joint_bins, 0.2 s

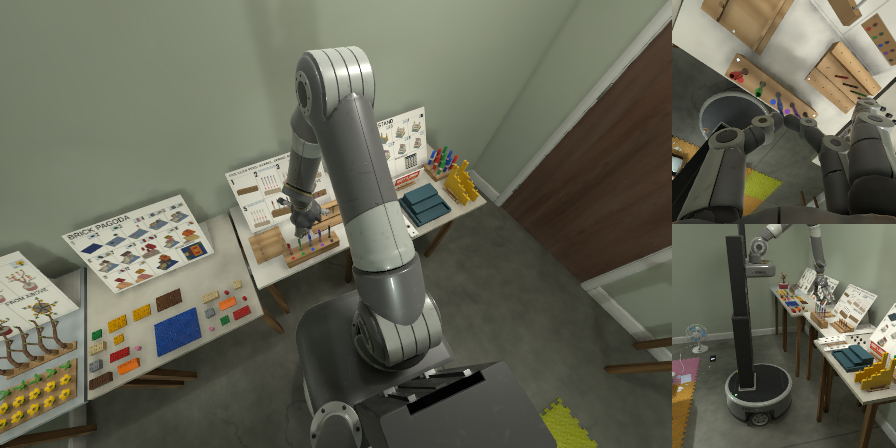R joints 0 45 10 119 -46 16 91, 532 59 985, 10 -3 -99, 66 -74 9, 0, tips 0 -13 175, 30 102 174, 0 10 178, -30 102 174. Torso joints 993. Base. Head -20 58. Camera 5 133 1848, 50 -18 -85, -34 -94 0

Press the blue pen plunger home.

129 126 129 129 129 129 126 1 128 128 128 128 128 128 128 128 128 128 128 128 113 128 128 128 128 128
